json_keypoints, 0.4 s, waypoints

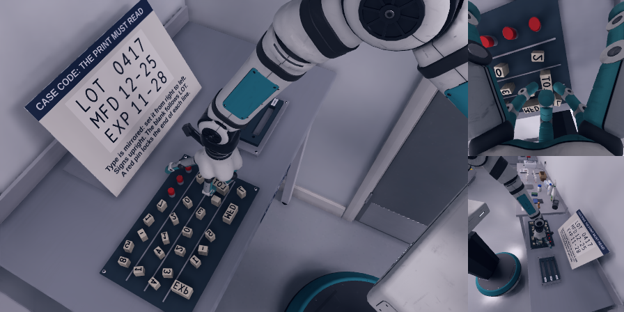R 566 176 39, 9 1 -100, -75 -66 -7, 92, tips 0 -119 127, 112 -36 129, 13 18 147, 13 -17 94, -21 -7 147. Base. Camera 194 454 849, 41 -37 -83, -66 -75 0
{"arm": {"points": [555.4, 175.0, 158.5, 607.7, 212.3, 42.8, 523.8, 138.9, 35.1], "thumb": [0.0, -118.6, 126.9], "index": [111.7, -36.4, 129.3], "middle": [13.0, 18.0, 146.8], "ring": [12.6, -16.7, 93.7], "little": [-21.4, -7.2, 146.8]}, "base": [0.0, 0.0, 0.000]}

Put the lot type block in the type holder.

{"arm": {"points": [555.0, 174.4, 148.3, 607.6, 212.0, 32.7, 523.4, 138.4, 24.8], "thumb": [0.0, -118.7, 126.8], "index": [111.6, -36.7, 129.5], "middle": [13.0, 17.8, 146.8], "ring": [12.6, -16.8, 94.2], "little": [-20.9, -7.2, 146.8]}, "base": [-0.1, -0.1, 0.000]}
